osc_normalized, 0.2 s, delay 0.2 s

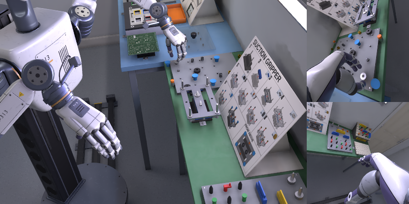R 478 -263 1128, 0 0 -100, 100 0 0, 96, tips 15 -12 123, 21 106 124, 4 106 125, -13 107 122, -28 104 102. L 331 508 875, 0 0 -100, -94 34 0, 34, tips 15 -22 124, 24 -71 125, 6 -71 125, -10 -40 66, -21 -39 60. Base. Camera 934 -709 1754, -40 65 -64, 89 45 -10

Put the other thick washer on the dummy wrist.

[0.000, 0.000, 0.000, 0.000, 0.000, 0.000, -1.00, 0.000, 0.000, 0.000, 0.000, 0.000, 0.000, 0.000, 0.000, 0.000, 0.000, 0.000, 0.000, 0.000, 0.000, 0.000, 0.003, 0.011, -0.079, 0.006, 0.011, 0.000, 0.29, 0.000, 0.000, 0.000, 0.000, 0.000, 0.000, 0.000, 0.000, 0.000, 0.000, 0.000, 0.000, 0.000, 0.000, 0.000, 0.000, 0.000, 0.000]
